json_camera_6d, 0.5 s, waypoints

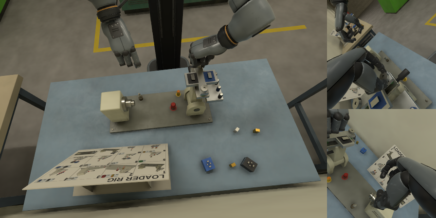R -108 -166 551, 5 40 92, 35 85 -39, 17, tips 17 23 107, 26 69 109, 6 44 75, -13 40 66. L 128 -165 581, 5 40 92, 100 6 -8, 4, tips 15 -31 123, 25 -59 124, 6 -45 63, -14 -43 56. Base. Camera 752, -5 -39 -92
{"right": {"position": [-0.108, -0.166, 0.551], "rotation": [0.936, -0.341, 0.092, 0.348, 0.852, -0.391], "gripper": 0.017, "thumb": [0.017, 0.023, 0.107], "index": [0.026, 0.069, 0.109], "middle": [0.006, 0.044, 0.075], "ring": [-0.013, 0.040, 0.066]}, "left": {"position": [0.128, -0.165, 0.581], "rotation": [0.086, -0.916, 0.391, 0.995, 0.060, -0.079], "gripper": 0.004, "thumb": [0.015, -0.031, 0.123], "index": [0.025, -0.059, 0.124], "middle": [0.006, -0.045, 0.063], "ring": [-0.014, -0.043, 0.056]}, "base": [0.000, 0.000, 0.000]}

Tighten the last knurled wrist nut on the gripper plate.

{"right": {"position": [-0.109, -0.166, 0.551], "rotation": [0.937, -0.339, 0.091, 0.346, 0.853, -0.389], "gripper": 0.016, "thumb": [0.017, 0.023, 0.107], "index": [0.026, 0.069, 0.109], "middle": [0.006, 0.044, 0.074], "ring": [-0.013, 0.040, 0.067]}, "left": {"position": [0.127, -0.164, 0.581], "rotation": [0.277, -0.889, 0.366, 0.959, 0.233, -0.159], "gripper": 0.000, "thumb": [0.019, -0.055, 0.114], "index": [0.023, -0.037, 0.114], "middle": [0.006, -0.045, 0.063], "ring": [-0.014, -0.043, 0.056]}, "base": [0.000, 0.000, 0.000]}
